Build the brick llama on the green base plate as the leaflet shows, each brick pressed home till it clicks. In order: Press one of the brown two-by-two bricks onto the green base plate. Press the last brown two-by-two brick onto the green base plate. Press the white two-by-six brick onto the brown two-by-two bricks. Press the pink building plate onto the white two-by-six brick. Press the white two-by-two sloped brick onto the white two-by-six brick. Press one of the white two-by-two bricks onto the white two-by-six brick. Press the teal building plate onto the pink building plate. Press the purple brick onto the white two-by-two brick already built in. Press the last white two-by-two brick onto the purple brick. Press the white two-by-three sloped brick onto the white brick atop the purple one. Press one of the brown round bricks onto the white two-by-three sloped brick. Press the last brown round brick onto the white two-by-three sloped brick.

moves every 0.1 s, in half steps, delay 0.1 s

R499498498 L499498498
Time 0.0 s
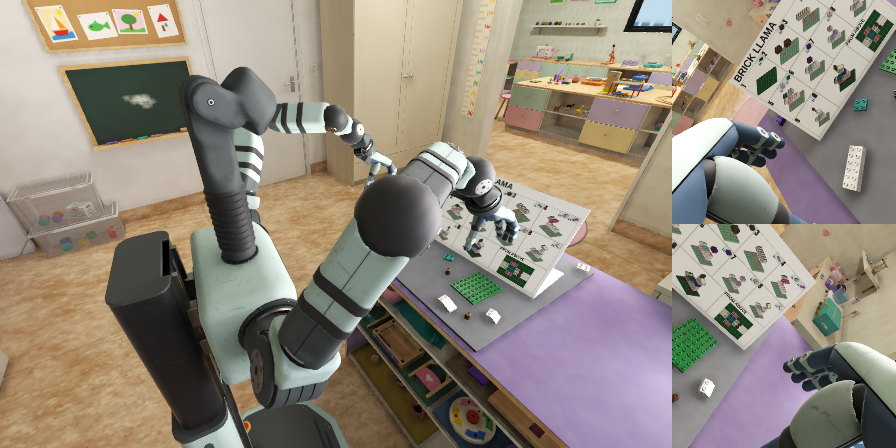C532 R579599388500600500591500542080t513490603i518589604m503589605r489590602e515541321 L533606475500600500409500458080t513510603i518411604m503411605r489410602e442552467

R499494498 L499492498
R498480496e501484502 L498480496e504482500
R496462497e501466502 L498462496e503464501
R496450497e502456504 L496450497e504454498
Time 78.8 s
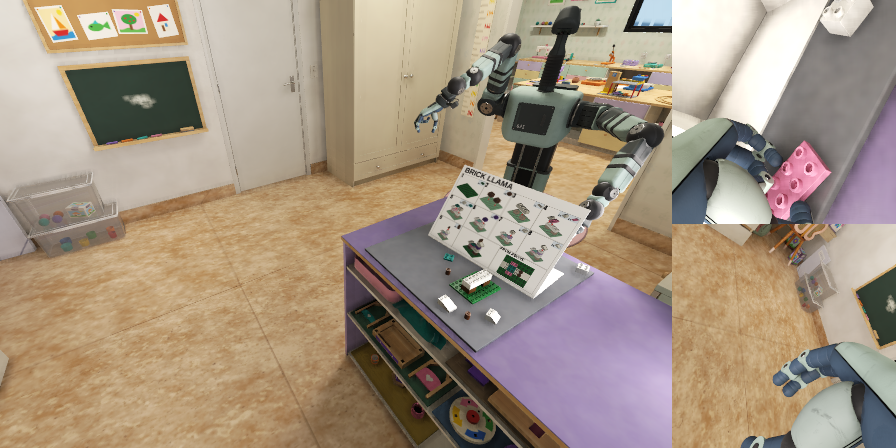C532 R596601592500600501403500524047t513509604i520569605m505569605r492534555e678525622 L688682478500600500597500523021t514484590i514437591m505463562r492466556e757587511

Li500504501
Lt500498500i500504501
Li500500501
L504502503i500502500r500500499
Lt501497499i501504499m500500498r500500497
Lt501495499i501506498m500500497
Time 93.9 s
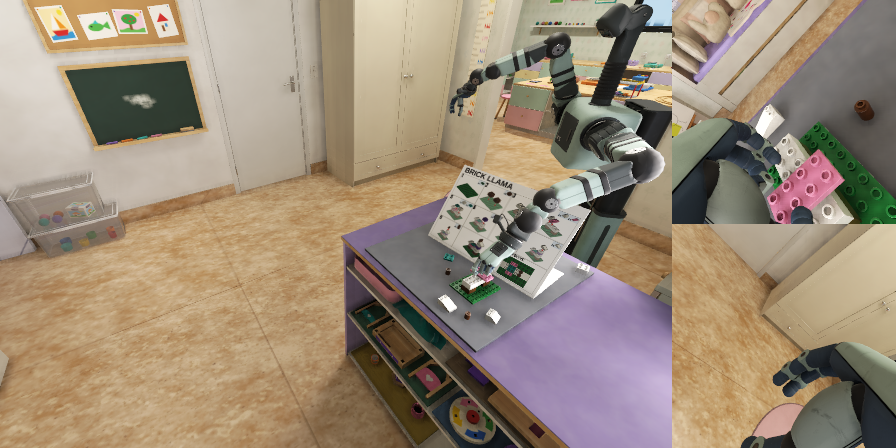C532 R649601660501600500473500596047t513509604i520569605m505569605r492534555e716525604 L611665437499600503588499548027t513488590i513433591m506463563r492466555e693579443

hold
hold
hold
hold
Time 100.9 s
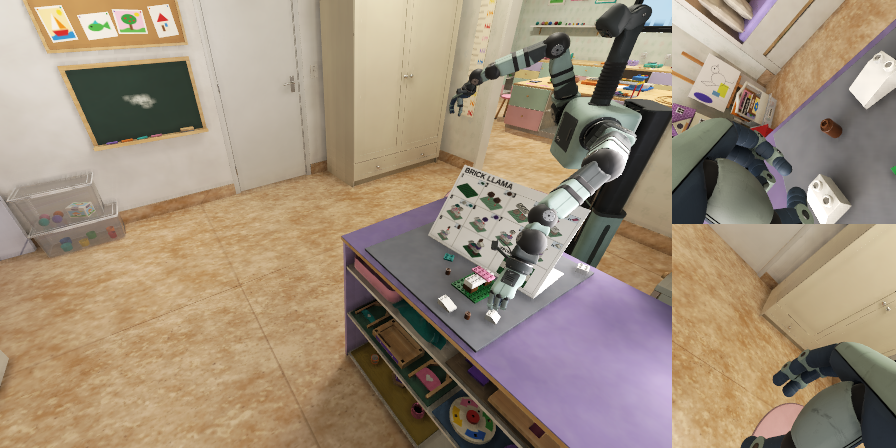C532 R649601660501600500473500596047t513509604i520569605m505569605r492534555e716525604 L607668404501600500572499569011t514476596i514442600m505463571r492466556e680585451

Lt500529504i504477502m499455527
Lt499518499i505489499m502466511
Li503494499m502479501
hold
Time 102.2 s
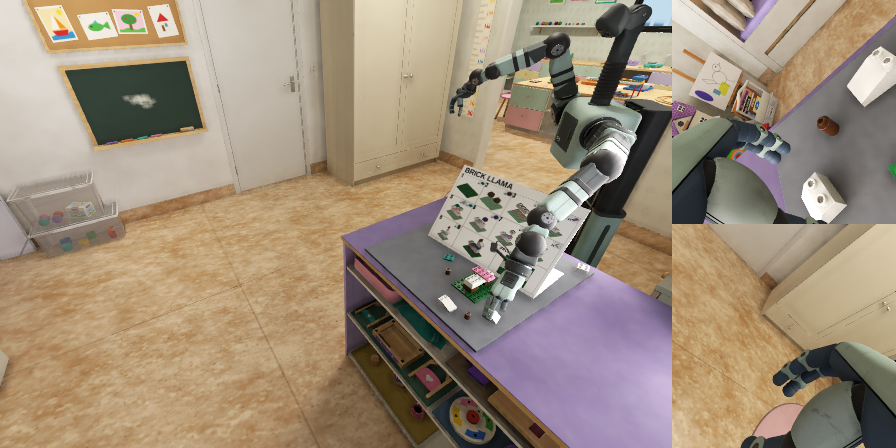C532 R649601660501600500473500596047t513509604i520569605m505569605r492534555e716525604 L607671404500600500571500570058t513494604i520424605m505423605r492466556e680586452

L504514503t500490500i500503500m500504500r500500499
L502520504t500498500r500501500
L504520503i500502500m500502500r500501500
L504514503r500500501
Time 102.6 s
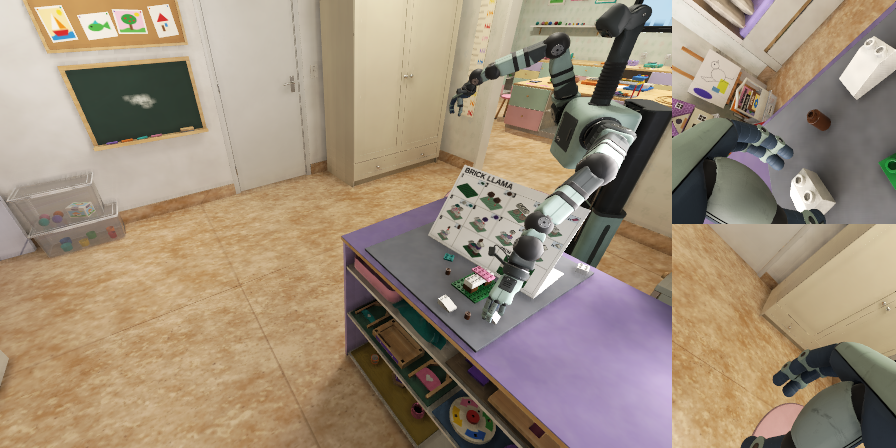C532 R649601660501600500473500596047t513509604i520569605m505569605r492534555e716525604 L607675404500600500571500571049t513489604i520427605m505427605r492467555e678589453

L504508503r500499500
hold
hold
hold
Lt500496500i500503500m500504500
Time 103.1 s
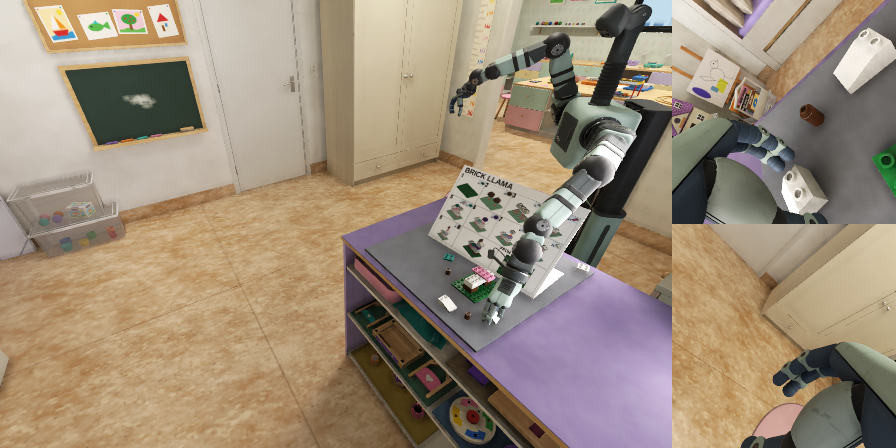C532 R649601660501600500473500596047t513509604i520569605m505569605r492534555e716525604 L608677405500600500571500571048t513491604i519430605m505430605r492466555e678591453

Lt500495500i500505500m500505500
Lt500495500m500505500
Lt500496500i500505500m500505500
Lt500496500i500505500m500505500
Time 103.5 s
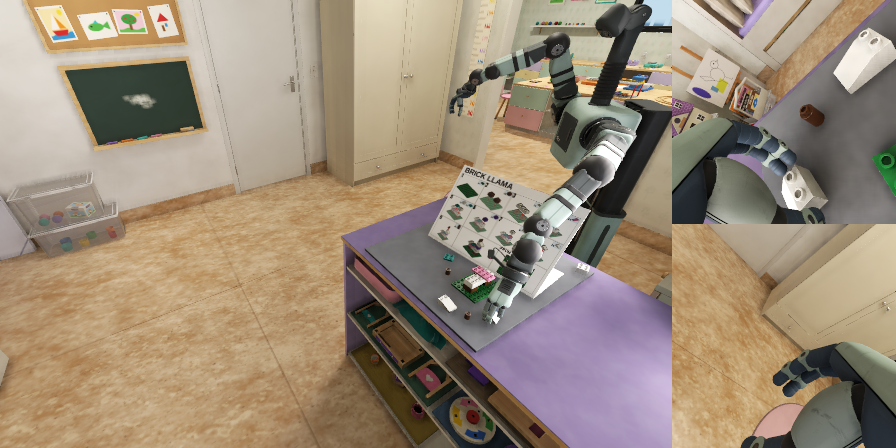C532 R649601660501600500473500596047t513509604i520569605m505569605r492534555e716525604 L608677405500600500571500571039t513487604i519435605m505435605r492466555e678591453

Lt500496500i500505500m500505500
Lt500496500i500505500m500505500
Lt500496500i500505500m500505500
Lt500501500i500506500m500505500
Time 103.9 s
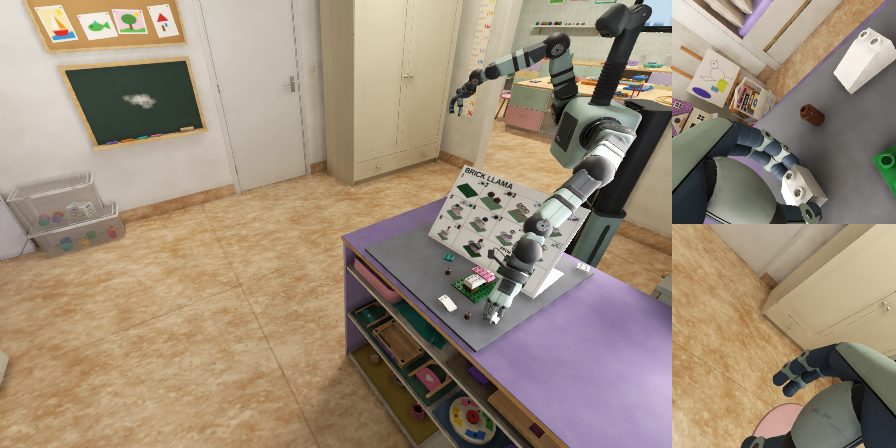C532 R649601660501600500473500596047t513509604i520569605m505569605r492534555e716525604 L608677405500600500571500571029t513483605i520441606m505441606r492466555e678591453

Lt500495499i500502499m500502499
L504498503t501484496i500506498m500506497r500500498
Lt502474493i499509497m500509496
L504490503t502474492i499511497m499511496r500500497
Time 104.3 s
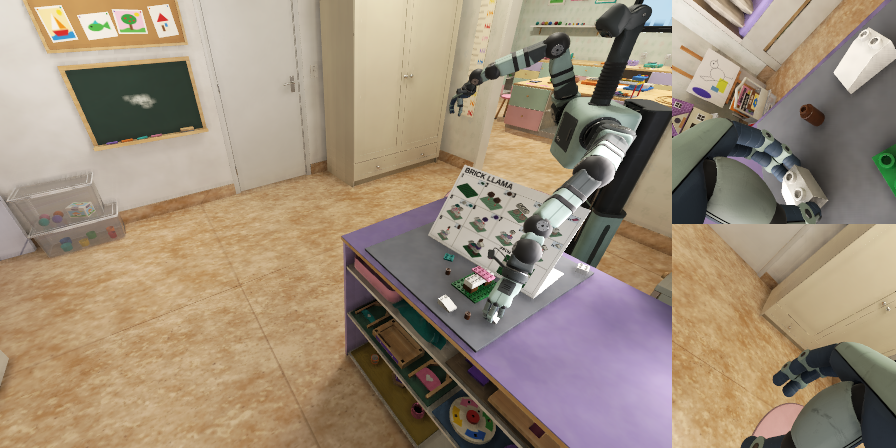C532 R649601660501600500473500596047t513509604i520569605m505569605r492534555e716525604 L608677405500600500571500571027t513482604i520442605m505442605r492466554e678591453

L504478503i498513497m499512496
L503466505500496500500t502475492r500500498
L506456513500488500500m500513495r500500498
L511454522500476500500i499513496r500500498
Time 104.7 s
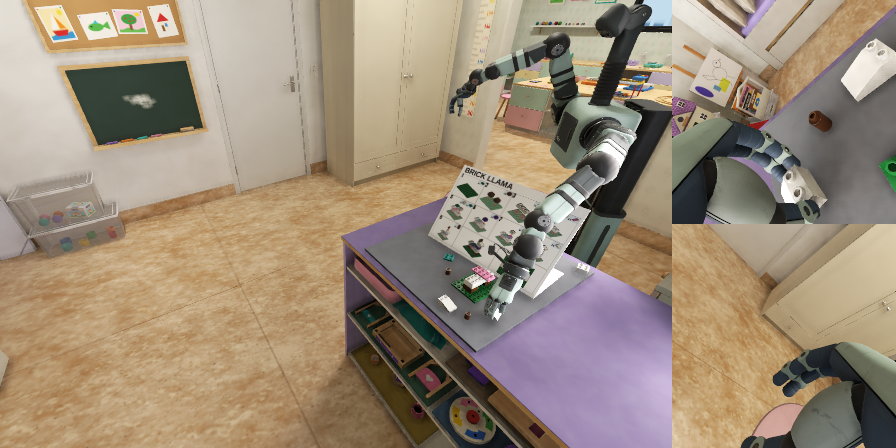C532 R649601660501600500473500596047t513509604i520569605m505569605r492534555e716525604 L608672405500600500569500572026t513481604i519442606m505442605r492466552e679588452

L515458531500466500500
L518466540500458500500t503475492r500500498
L519468548500450500500
L519472553499448498500
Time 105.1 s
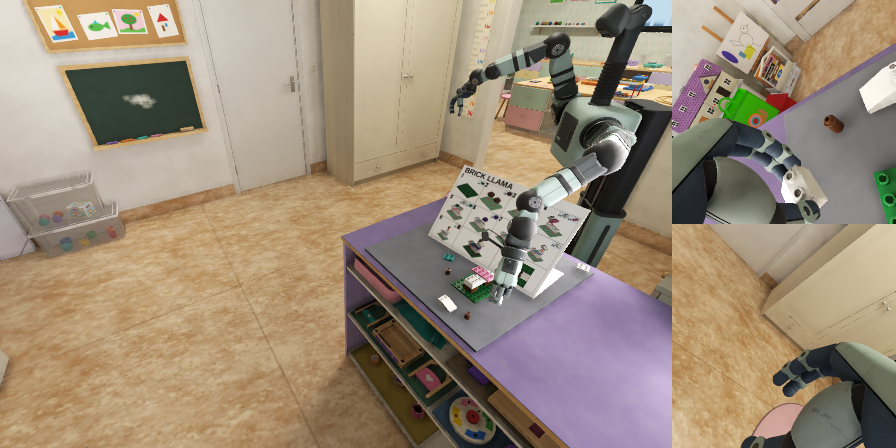C532 R649601660501600500473500596047t513509604i520569605m505569605r492534555e716525604 L610664412500600500547500588026t513481604i520443605m506442605r492466549e679580452

L517474556499448498500r500499498
L518480556499448498500
L520482555500448500500
L522486554500448500500
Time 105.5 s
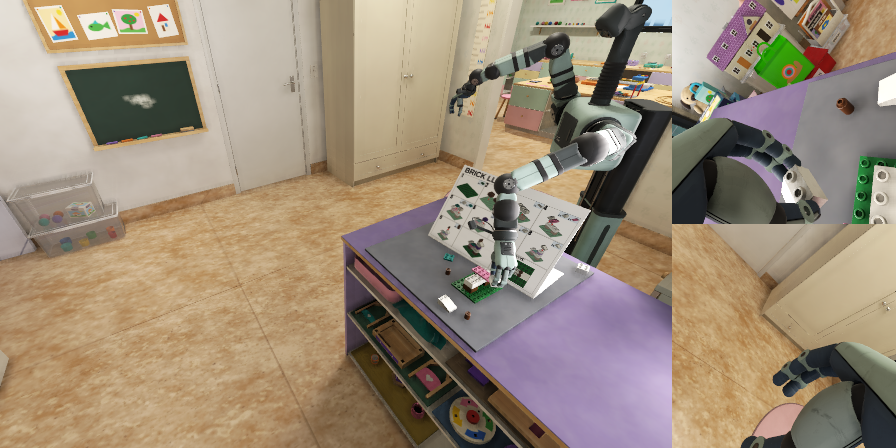C532 R649601660501600500473500596047t513509604i520569605m505569605r492534555e716525604 L614659423500600500510500599026t513481604i520443605m506443605r492465547e673577460

L522490554502448499500
L519492548502450499500e457512561
L518492545500454500500e460506564
L515496539499460498500e467512561
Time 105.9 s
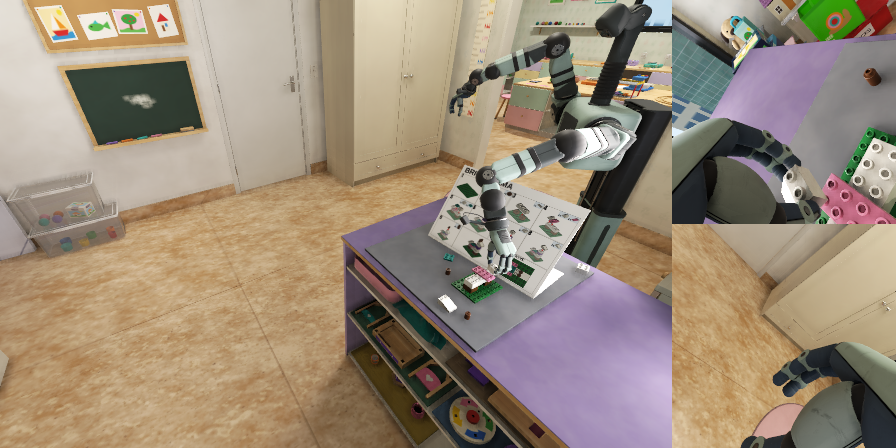C532 R649601660501600500473500596047t513509604i520569605m505569605r492534555e716525604 L618658434500600500472500596026t513481604i520443605m506443605r492465547e665578470

L512506534500468500500e473520549
L511514526500478500500e480522537
L509520513500488500500e487520524
L507516505
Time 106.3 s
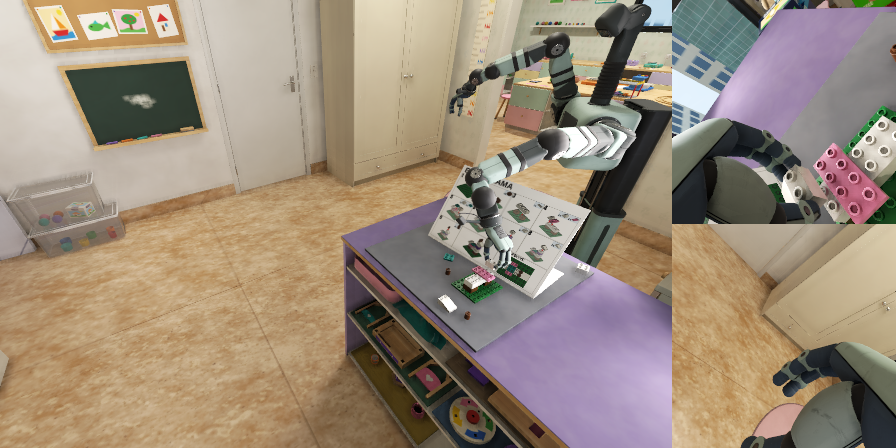C532 R649601660501600500473500596047t513509604i520569605m505569605r492534555e716525604 L619660440500600500453500588026t513481604i520443605m506443605r492465547e660580480

L505506502
L504500500500500500500
hold
hold
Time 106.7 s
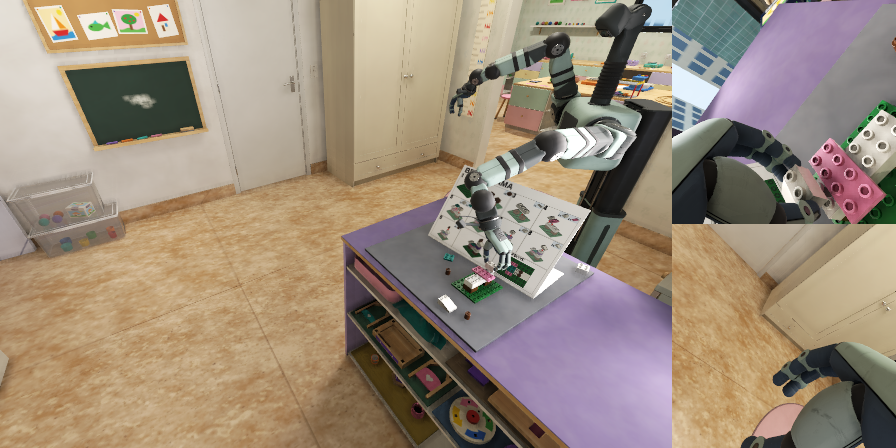C532 R649601660501600500473500596047t513509604i520569605m505569605r492534555e716525604 L620662440500600500452500588026t513481604i520443605m506443605r492465547e659581481

L503502505498500501500
L504506507497498504500
L504506507
L504504503e494502514
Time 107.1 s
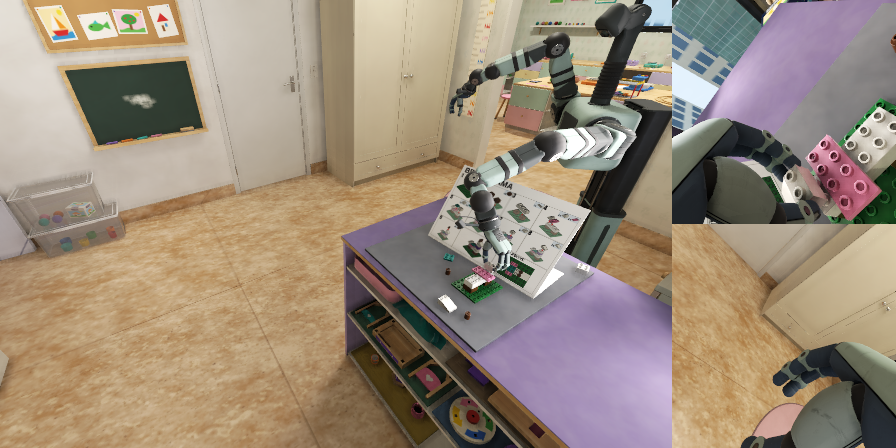C532 R649601660501600500473500596047t513509604i520569605m505569605r492534555e716525604 L619663441499600499451500587026t513481604i520443605m506443605r492465547e659582481

L504502503
hold
hold
L503498501
hold
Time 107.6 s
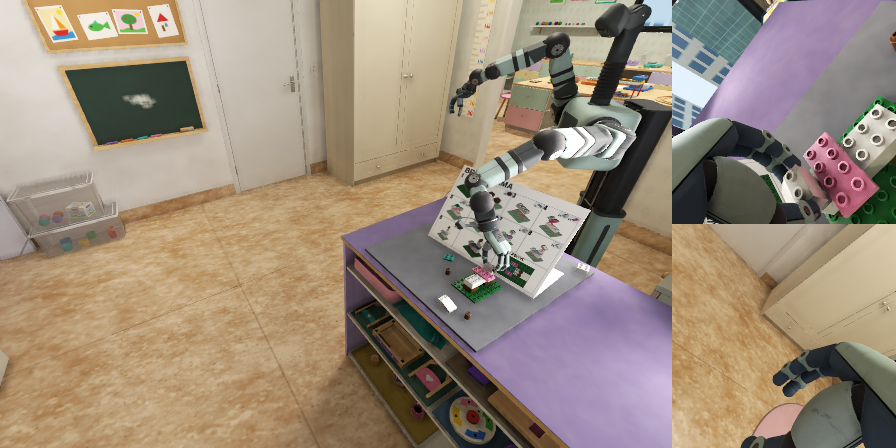C532 R649601660501600500473500596047t513509604i520569605m505569605r492534555e716525604 L619664441499600499451500587026t513481604i520443605m506443605r492465547e659581482

hold
L503498501
L502498499502500499500
Le495506512
Lt504474492m499512496r500499499
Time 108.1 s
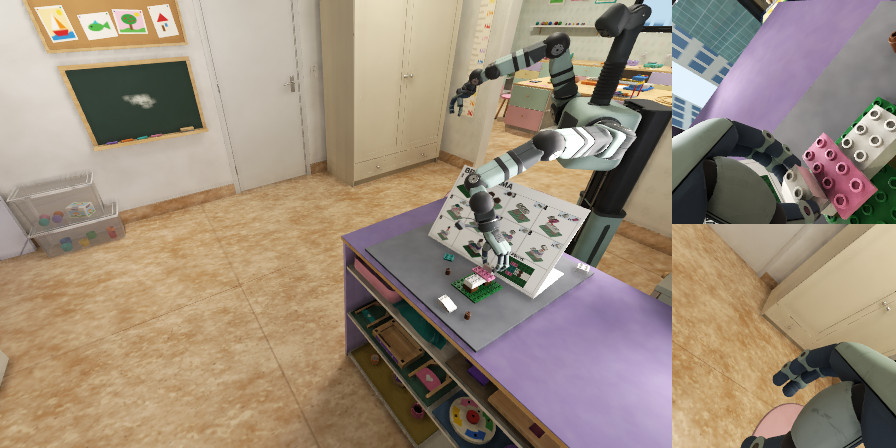C532 R649601660501600500473500596047t513509604i520569605m505569605r492534555e716525604 L619664441499600500451500587026t513481604i520443605m506443605r492465547e659582482

L505500502
L505504502
L504506500
L503510501
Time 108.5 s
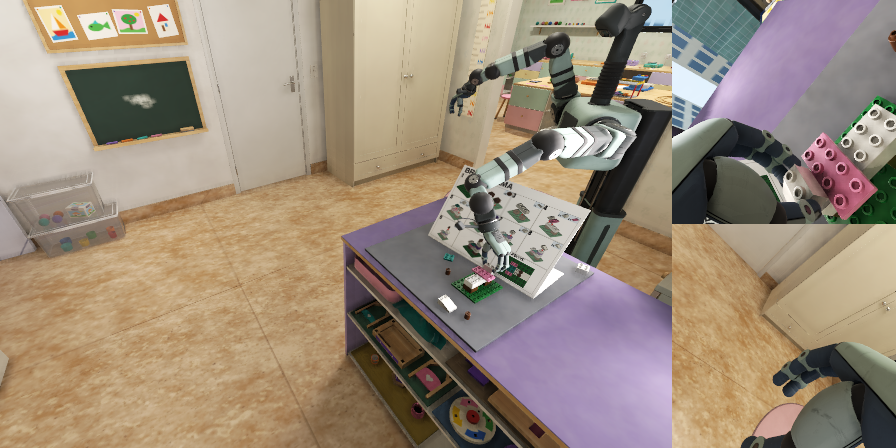C532 R649601660501600500473500596047t513509604i520569605m505569605r492534555e716525604 L619664441499600500451500587026t514481604i520443605m505443605r492464546e659581483

L503514501
L503514501
L503512501
L504514503
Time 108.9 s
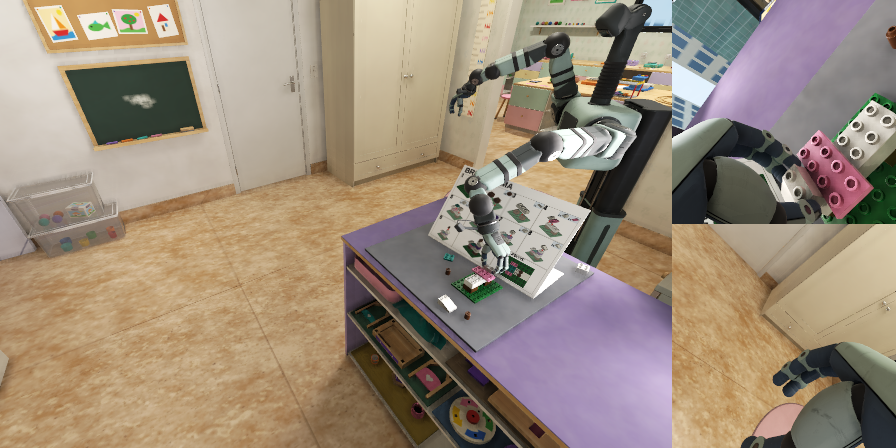C532 R649601660501600500473500596047t513509604i520569605m505569605r492534555e716525604 L619666441499600500451500587026t514481604i520443605m505443605r492464546e658583483

L504516503
hold
L503512501
L503506501
L504502500
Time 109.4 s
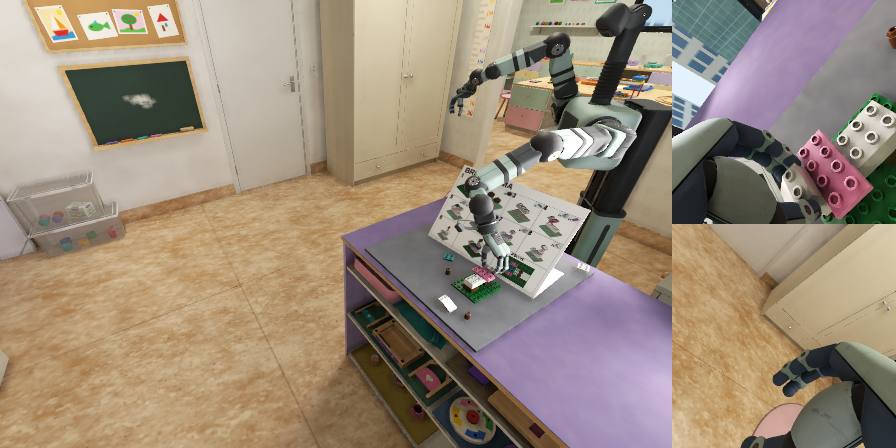C532 R649601660500600500473500596047t513509604i520569605m505569605r492534555e716525604 L619666441499600499451500587026t514481604i520443605m505443605r492464546e658583483

L504498500
hold
L504498500
Lt502474491
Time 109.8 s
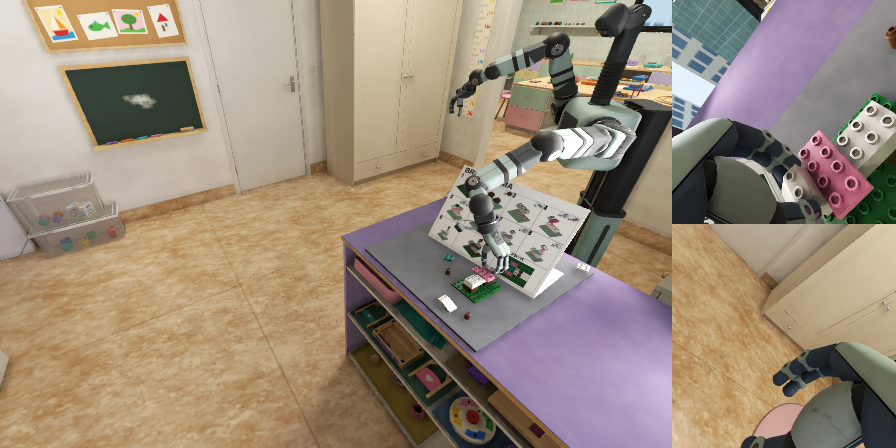C532 R649601660501600500473500596047t513509604i520569605m505569605r492534555e716525604 L619666441499600500451500587026t514481604i520443605m505443605r492464546e658582483

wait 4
L505500502
hold
hold
hold
Lt501487497i499506498m500506498
L503498501t500499500i500501500m500501500
L503496501t500501500i500499500m500499500
L504494503
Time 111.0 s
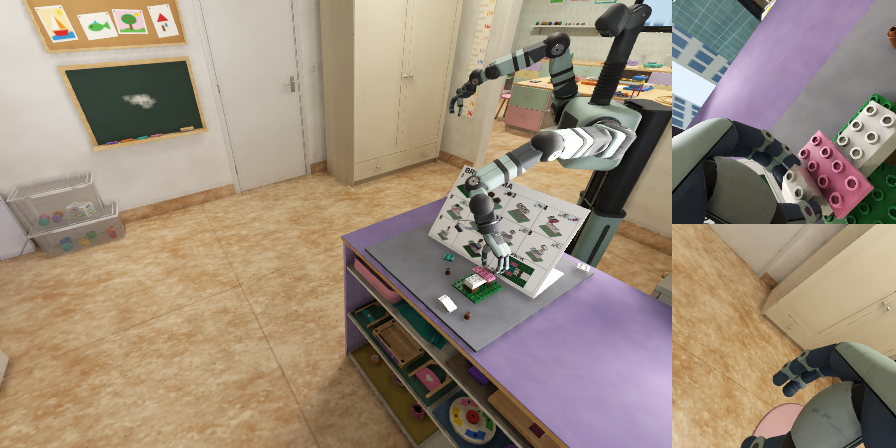C532 R649601660501600500473500596047t513509604i520569605m505569605r492534555e716525604 L619665441499600500451500587029t513483605i520442605m505442606r492464546e658582483

L504492503t500500499i500499500m500499500
L504488503i500499500m500499500
L503480501t500504500i500495500m500495500
L504470500t500507500i500492500m500492500r500501504e499476512
